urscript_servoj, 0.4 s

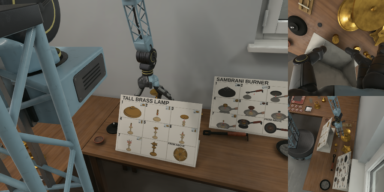R joints 6 72 -4 93 12 16 46, 702 -94 173, -1 0 -100, 42 -91 -1, 58, tips 0 -42 176, 30 124 157, 0 39 178, -30 125 157. Torso joints 870. Camera -279 -336 805, 83 23 -50, 22 -97 -7
servoj([0.0960, 1.2589, -0.0633, 1.6156, 0.2167, 0.2860, 0.8093])
rq_move(158)
set_thumb([0.000, -0.042, 0.176])
set_index([0.030, 0.124, 0.157])
set_middle([0.000, 0.039, 0.178])
set_ring([-0.030, 0.125, 0.157])
set_torso([0.870])

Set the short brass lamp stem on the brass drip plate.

servoj([0.1009, 1.3464, -0.0567, 1.5524, 0.2223, 0.2573, 0.8046])
set_middle([0.000, 0.040, 0.178])
